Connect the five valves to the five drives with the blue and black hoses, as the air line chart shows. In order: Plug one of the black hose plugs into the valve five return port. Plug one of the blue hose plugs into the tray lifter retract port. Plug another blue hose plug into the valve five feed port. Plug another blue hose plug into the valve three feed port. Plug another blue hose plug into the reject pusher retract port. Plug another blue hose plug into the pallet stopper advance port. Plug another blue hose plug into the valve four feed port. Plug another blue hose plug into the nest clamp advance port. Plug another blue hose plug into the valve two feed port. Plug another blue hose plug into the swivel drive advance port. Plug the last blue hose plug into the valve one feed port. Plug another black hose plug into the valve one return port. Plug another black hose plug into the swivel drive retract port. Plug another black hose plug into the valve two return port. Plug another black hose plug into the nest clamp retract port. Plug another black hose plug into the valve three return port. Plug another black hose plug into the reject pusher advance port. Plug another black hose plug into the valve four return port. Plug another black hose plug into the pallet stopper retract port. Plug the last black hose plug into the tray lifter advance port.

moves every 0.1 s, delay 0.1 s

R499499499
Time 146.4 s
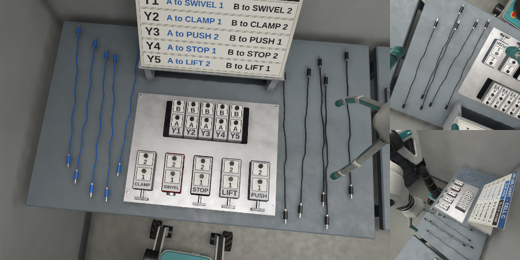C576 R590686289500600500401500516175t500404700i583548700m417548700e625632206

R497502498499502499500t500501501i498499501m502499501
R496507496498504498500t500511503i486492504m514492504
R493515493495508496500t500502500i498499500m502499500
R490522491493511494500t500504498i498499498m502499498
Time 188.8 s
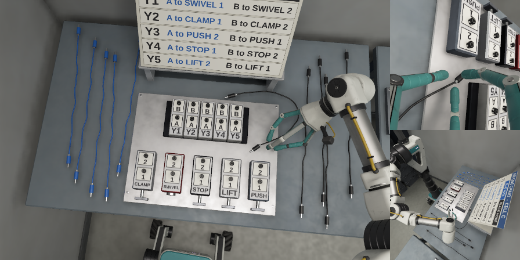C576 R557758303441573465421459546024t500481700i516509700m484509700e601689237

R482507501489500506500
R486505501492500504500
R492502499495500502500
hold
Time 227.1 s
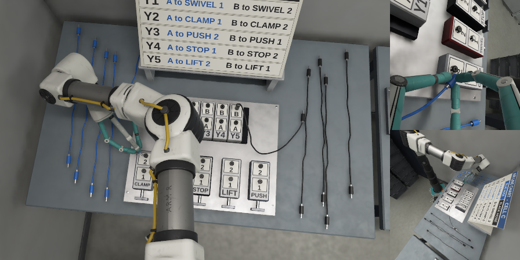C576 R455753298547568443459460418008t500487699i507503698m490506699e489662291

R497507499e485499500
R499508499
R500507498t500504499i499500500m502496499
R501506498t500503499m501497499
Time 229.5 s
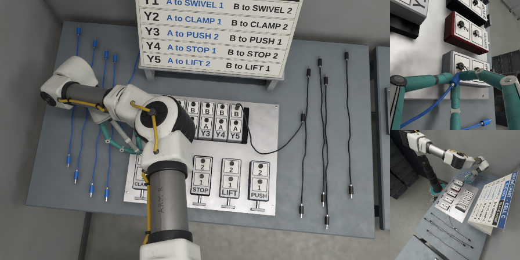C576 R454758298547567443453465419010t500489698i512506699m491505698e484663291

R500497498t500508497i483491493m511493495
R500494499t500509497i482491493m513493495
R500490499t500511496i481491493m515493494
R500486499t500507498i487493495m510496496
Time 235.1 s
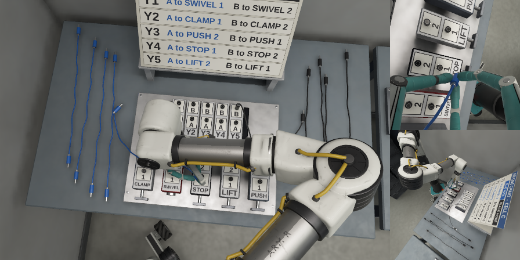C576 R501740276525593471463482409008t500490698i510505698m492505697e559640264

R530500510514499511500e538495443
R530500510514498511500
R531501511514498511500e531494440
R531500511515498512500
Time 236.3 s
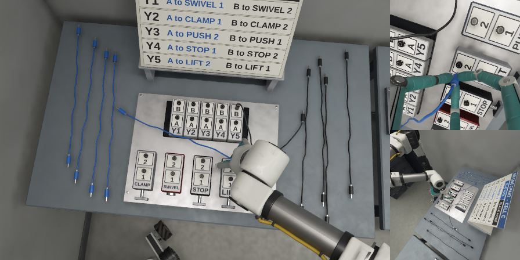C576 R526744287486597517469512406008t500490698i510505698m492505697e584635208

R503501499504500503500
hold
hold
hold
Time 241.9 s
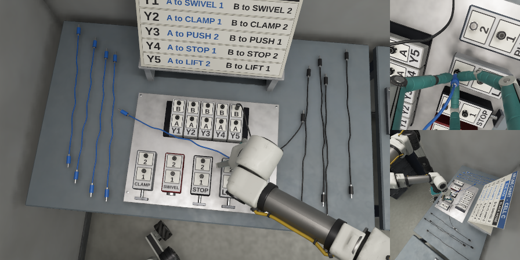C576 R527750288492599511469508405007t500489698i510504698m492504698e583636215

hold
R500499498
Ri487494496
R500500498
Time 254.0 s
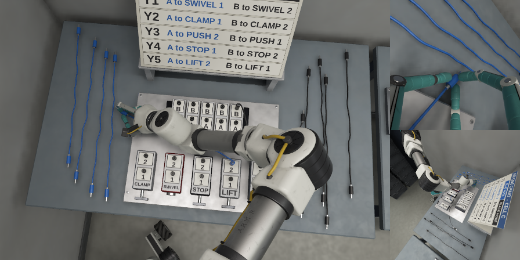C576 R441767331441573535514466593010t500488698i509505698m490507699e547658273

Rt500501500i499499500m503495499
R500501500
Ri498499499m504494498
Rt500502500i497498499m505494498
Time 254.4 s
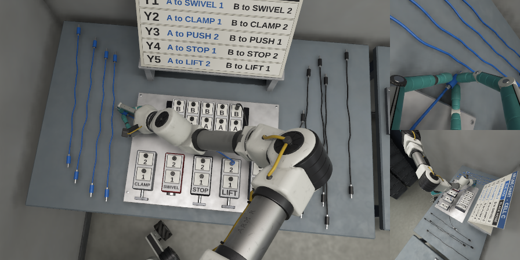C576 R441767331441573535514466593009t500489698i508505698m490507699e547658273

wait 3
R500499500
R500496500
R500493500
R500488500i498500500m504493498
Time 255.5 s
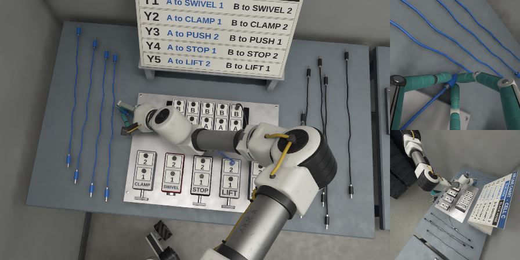C576 R441763331441573535514466593009t500487699i507505698m490506699e548655273

R519462487500503500500
R526467482500504499500
R533471478500504499500
R536473476500504500500
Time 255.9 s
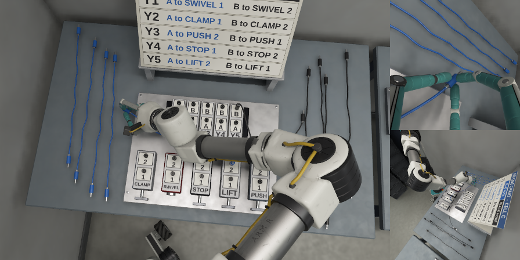C576 R447751328443573537516466593009t500487698i508504698m490506699e557647266

R538475476500505500500
R539478477500505500500
R541483480500505500500
R544488483500505500500
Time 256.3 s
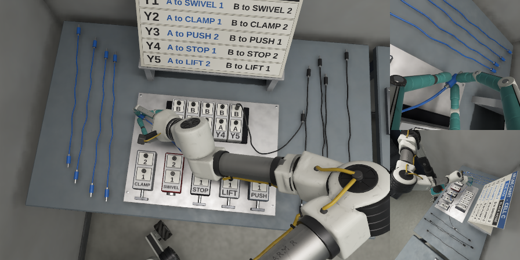C576 R460742321445573540521466592009t500487698i508504698m490506699e568642253

R546492485500505500500
R547495487500505500500
R547496487500505500500
R548497487500505500500
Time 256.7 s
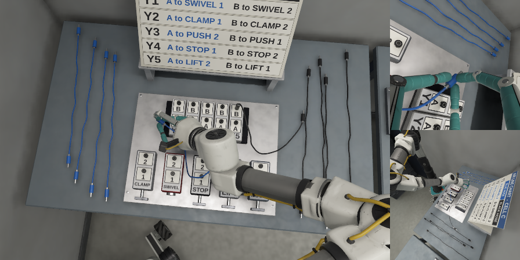C576 R476739316447573543526466590009t500487698i508504698m490506699e576637239

R548498486500505500500
R548498486500505500500
R548499487500505500500
R549500489500505500500
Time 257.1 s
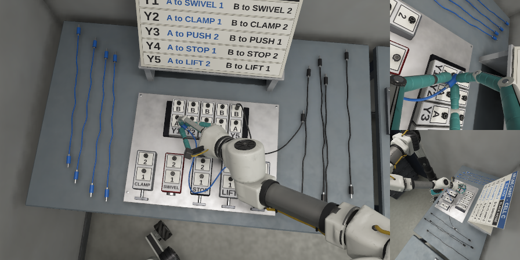C576 R493739312450573546532466588009t500487698i508504698m490506699e581633225

R549501493500505500500
R548503497500505500500
R548505501500504500500
R548507503500504500500
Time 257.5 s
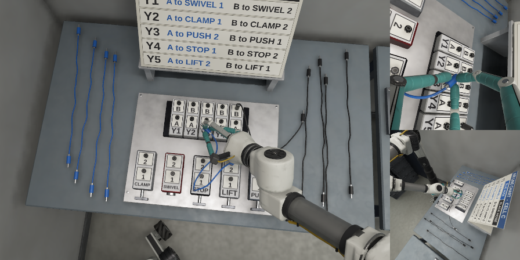C576 R510739310453573549537466586009t500487698i508504698m489506699e583629214

R546509506500504499500
R542511509
R531514513500502499500
R520517516m505498499e500518513
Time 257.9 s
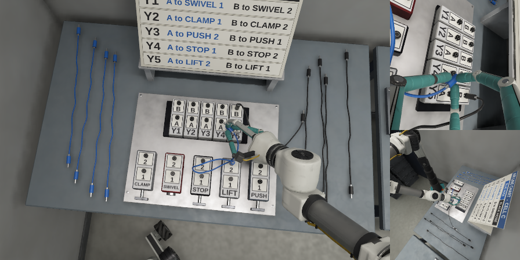C576 R526742312455573551541466585009t500487698i508504698m489506699e583629210

R509517516500501500500
R503514514
R501508508
R500503504
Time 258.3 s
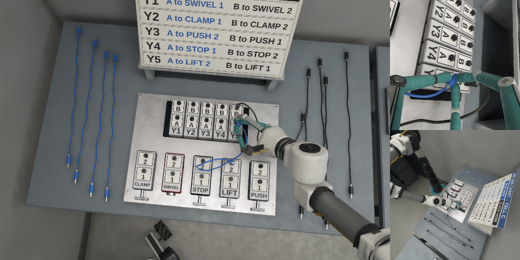C576 R532748317455573552542466584009t500487698i508504698m491507699e583634213

hold
hold
hold
hold
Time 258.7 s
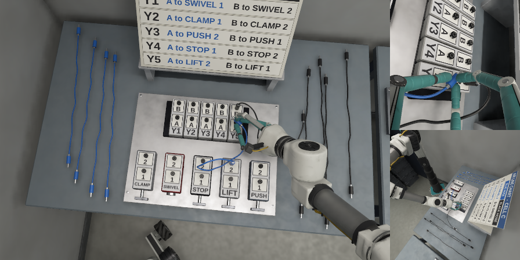C576 R532749318456573552542466584009t500487698i508504698m491507699e583635214

R498500499
R498501499
hold
hold
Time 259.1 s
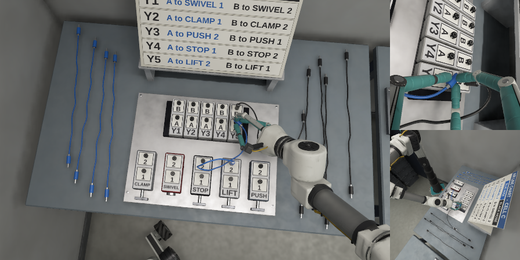C576 R532750318456573552542466584009t500487698i508504698m491507699e583636214

hold
hold
hold
R501502500502500505500
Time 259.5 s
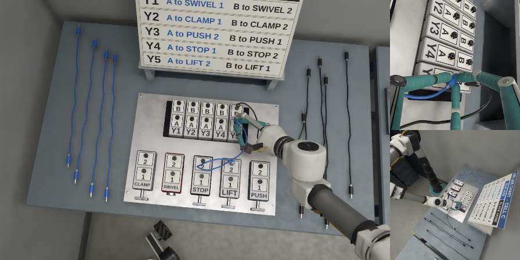C576 R532750318456573552542466584009t500487698i508504698m491507699e583636214

R503506499504500509500
R503508499505500510500
R501508498504500508500
R499506499502500505500
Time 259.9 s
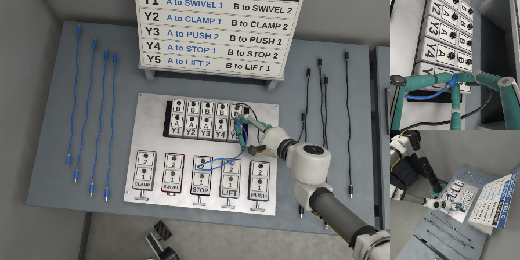C576 R532751318450568554545466583009t500487698i508504698m491507699e584642211

R498504499i499500500
R499504499t500501500i501501501m502497499
R499504499t500499501i503502502m498499500
Rt500497501i505503501m495500500
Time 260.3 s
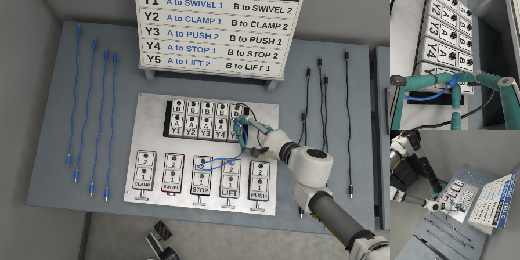C576 R532753318447564555546467582009t500487698i508505698m492507699e584647209

hold
Ri503502500m496501500
Rm499501500
hold
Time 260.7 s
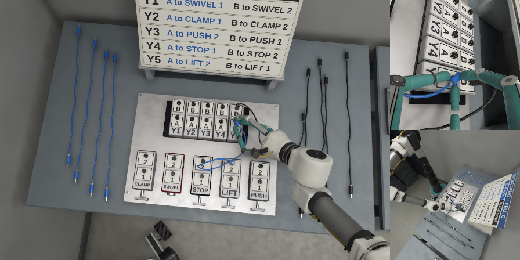C576 R532754318447564555546467582018t500485699i514508699m487508699e584648209

Ri499500500
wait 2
Ri499499500
R499498499
R498498500
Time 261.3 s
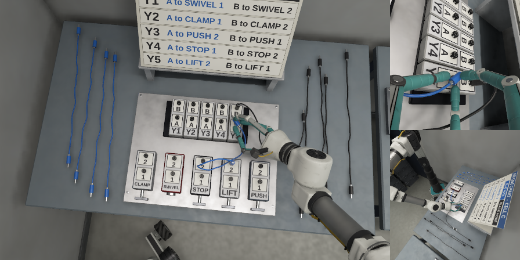C576 R532754318447565555546467582018t500485699i514508699m487508699e584647209

R497498500t500503500m502499500
Rt500503499i496498499m503497499
Rt500508497i489494496m510494496
Rm509495497
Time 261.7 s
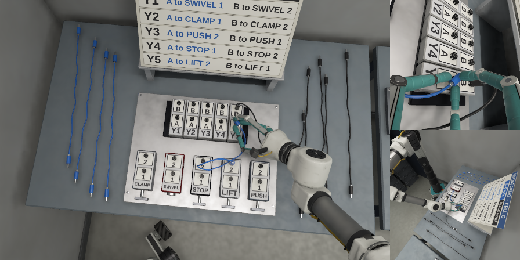C576 R532754318447565555546467582013t500487699i512507699m489507699e584647209

Rt500508498i489494497m510494497
Rt500508498i488493496m511493496
R498498499t500509497i487492495m512493495
R498497499t500511496i484491493m514491494
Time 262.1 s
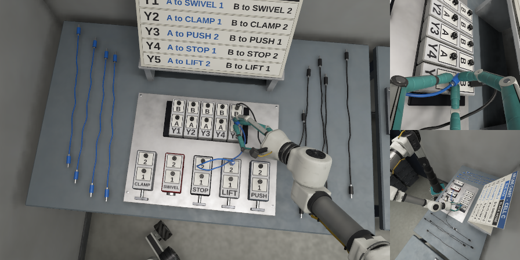C576 R532754318447564555546467582009t500490698i511506699m491506698e584647209

R499496499t500509497i486492494m512492495
R499493500
R499489501i487493495
R499485501
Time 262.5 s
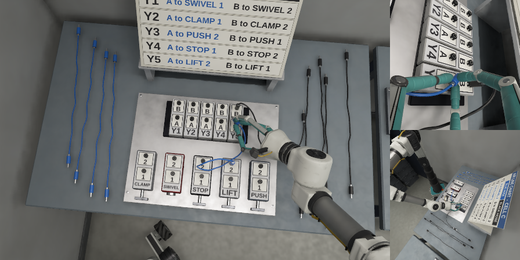C576 R532752318447565555546467582008t500490698i509505698m491506698e584646209

R499483500
R499486499
hold
hold
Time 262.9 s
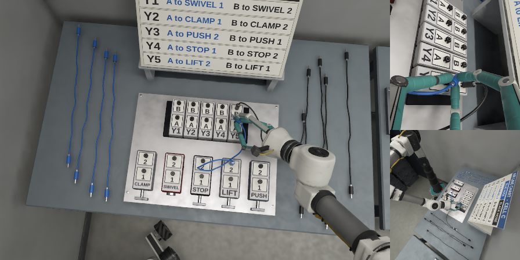C576 R532748318447565555546467582008t500490698i509505698m491506698e584642209

R499499500
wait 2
R499497500498499498500t500515494i480489491m520488491
R499495501496498495500t500519492i475486487m525485487
R498493502493497491500t500520492i474486487m526485487
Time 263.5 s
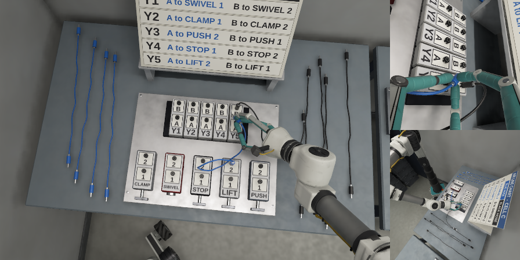C576 R532747318447565555546467583007t500490698i509504698m491506698e584641209

R496493503491496489500
R495492503489496488500m526484487
R494492503488496487500
R495493502488496487500
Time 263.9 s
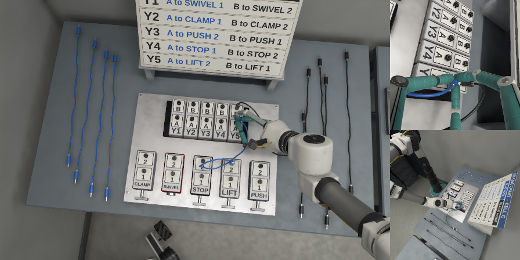C576 R532746319454576546539470587005t500492697i508503698m491506698e581627220

R495493502489496488500
R496494502490496488500
R496493502490497489500
R495494502490497488500e465471544
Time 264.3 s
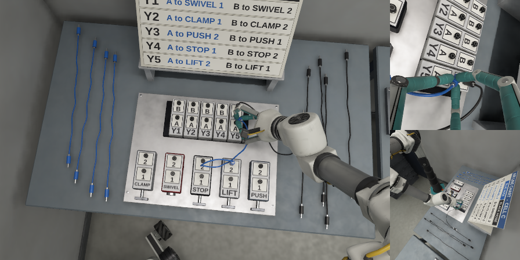C576 R532744319464587534531477592005t500492697i508503697m491506698e572611236

R495494502489496488500
R495496502489496487500
R496497502488496487500
R496498502488496487500
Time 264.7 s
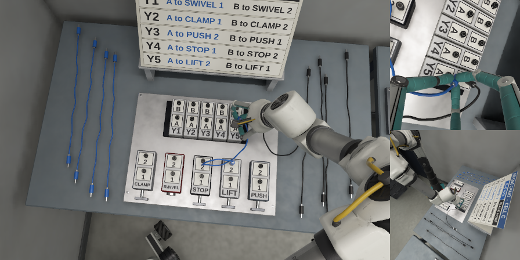C576 R531743319476595521524485596005t500492697i508503697m491506698e559600251

R495500501488496487500e440487547
R495500501488496487500
R495501502488496486500e431496545
R495501502488495486500e431502541
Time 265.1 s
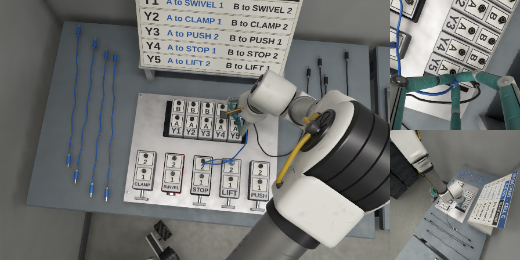C576 R531744319490599507518495598005t500492697i508503697m491506698e539593265

R495501502488495487500
R495501501488496487500
R496500501490497488500
R497500501491497490500
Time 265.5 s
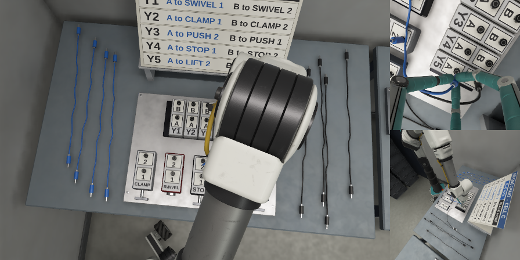C576 R530744320506600493513506599005t500492697i508503697m492507698e515593278

R498500500493497492500
R499500499495498495500
R499499499
hold
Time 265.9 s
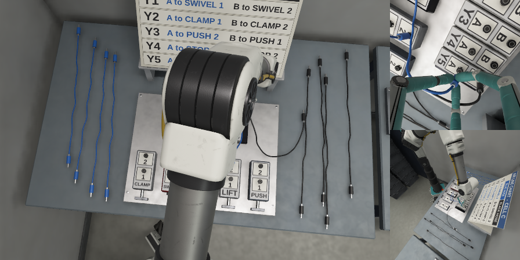C576 R530745320517597484511514598005t500492697i508503697m492507698e502596283

R500498499500500499500
hold
hold
R499499498501500501500
